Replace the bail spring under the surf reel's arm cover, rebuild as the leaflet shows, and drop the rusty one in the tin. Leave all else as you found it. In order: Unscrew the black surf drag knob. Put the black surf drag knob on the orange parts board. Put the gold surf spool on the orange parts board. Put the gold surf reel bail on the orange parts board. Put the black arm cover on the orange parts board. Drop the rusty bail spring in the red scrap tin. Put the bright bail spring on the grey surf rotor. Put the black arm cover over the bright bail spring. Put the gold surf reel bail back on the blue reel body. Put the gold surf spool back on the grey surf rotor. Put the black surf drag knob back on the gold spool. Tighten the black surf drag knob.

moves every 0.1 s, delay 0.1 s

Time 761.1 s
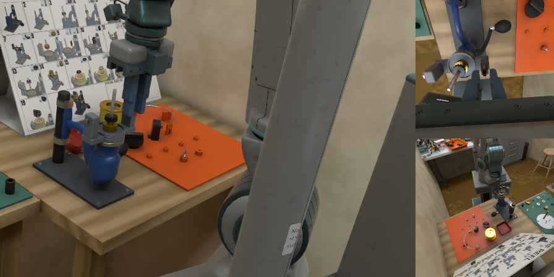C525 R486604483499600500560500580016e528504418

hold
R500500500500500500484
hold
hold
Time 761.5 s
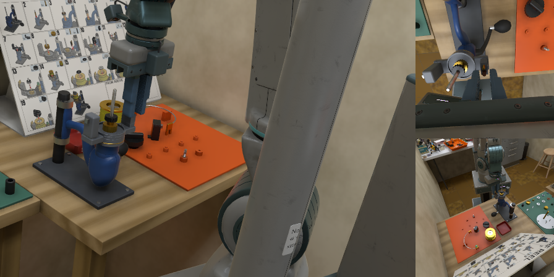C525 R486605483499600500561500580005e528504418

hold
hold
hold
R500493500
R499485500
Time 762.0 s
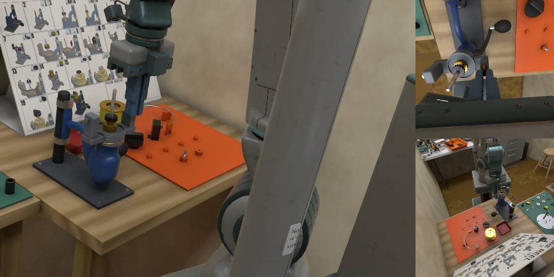C525 R486604483499600500561500580005e528504418

R498477502501500501500
R495474506502500503500
R487480515503500504500
R479492525503500504500
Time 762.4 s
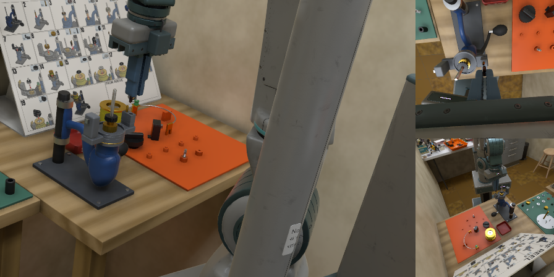C525 R484594485496600503561500580005e533503416

R471509533504500505500
R468521536505500507500e456510516
R468528537505500508500
R468532536505500508500
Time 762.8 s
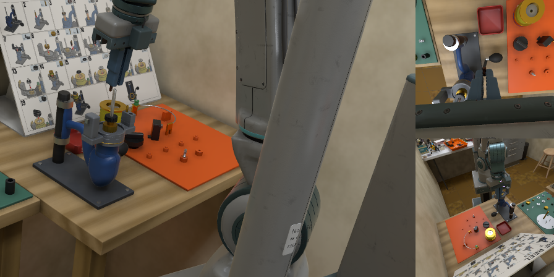C525 R473599499489599508560500580005e519506422

R471535534506500507500
R473537531506500507500
R477541526505500508500
R482542521505500507500
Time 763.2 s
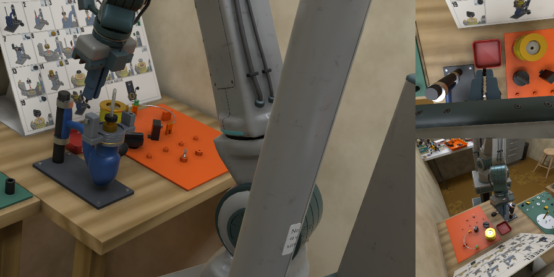C525 R461615514479597516560500580005e504513432

R489535513504500506500
R494526505503500504500
R499515502
R499507500
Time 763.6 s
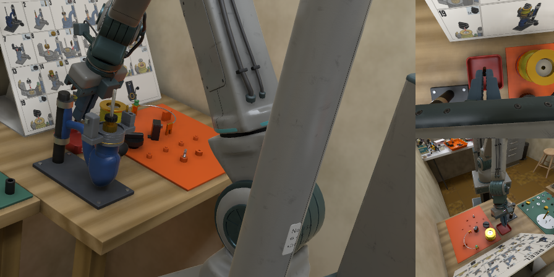C525 R457628519473594520560500580005e499519442

R500502500
hold
hold
hold
R500506499
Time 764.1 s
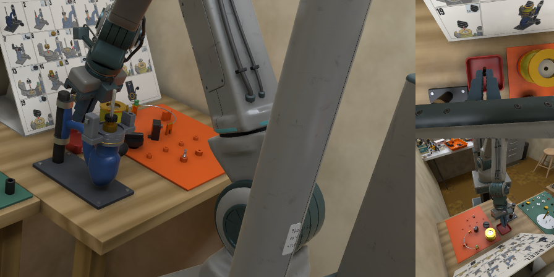C525 R457629519472594521560500580005e499519443

R500512499
R500515500
R500515500e495506506
R501510500e496504503
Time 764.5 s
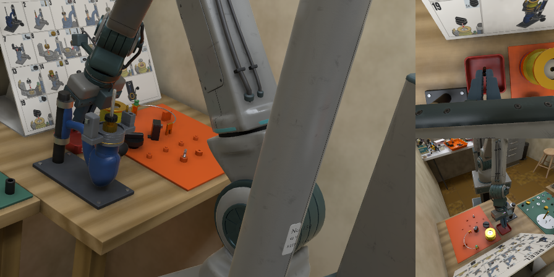C525 R456633519473594521560500580005e498521445

R500505500e498502501
Re500500501
hold
hold
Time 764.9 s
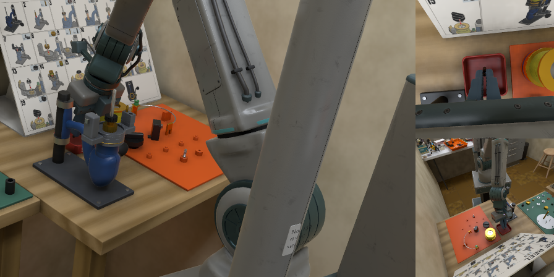C525 R457636519472594521560500580005e497522446

hold
R500500500500500500515
hold
hold
hold
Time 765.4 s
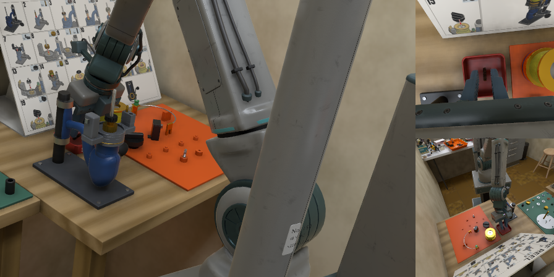C525 R457636519472594521560500580020e497522446

R501496500
R501488500
R507477499499500499500
R518468500497500496500
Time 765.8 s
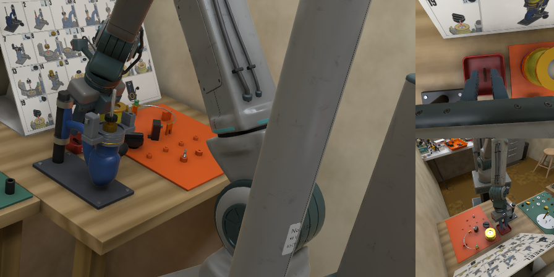C525 R457634519472594521560500580020e497521445

R532467500496500494500
R545475501495500493500
R554485501495500493503e516491496
R558493501495500493500e514494499
